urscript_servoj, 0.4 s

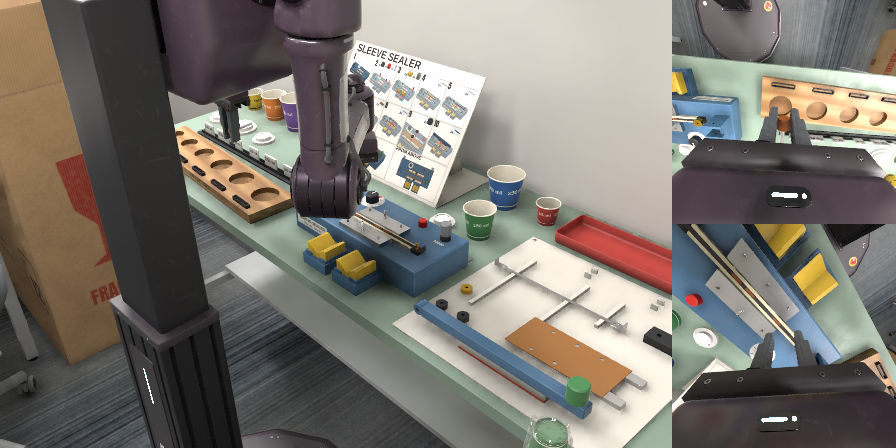R joints -3 1 -38 96 -21 -93 8, 334 23 113, 0 -1 -100, -78 62 0, 29. L joints 53 84 -91 133 -62 -28 129, 248 295 190, 0 0 -100, 5 100 0, 17. Torso joints 947. Base. Camera -479 -870 779, 56 65 -52, 73 -68 -6
servoj([-0.0549, 0.0222, -0.6699, 1.6807, -0.3635, -1.6304, 0.1357]) # right
rq_move(189) # right
servoj([0.9205, 1.4654, -1.5887, 2.3173, -1.0898, -0.4809, 2.2480]) # left
rq_move(216) # left
set_torso([0.947])
set_base([0.000, 0.000, 0.0000])

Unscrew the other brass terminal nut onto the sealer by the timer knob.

servoj([0.0221, -0.0342, -0.7730, 1.5702, -0.2687, -1.6072, 0.2693]) # right
servoj([0.9207, 1.4641, -1.5886, 2.3191, -1.0916, -0.4827, 2.2513]) # left
rq_move(255) # left
set_base([0.000, 0.000, 0.0001])
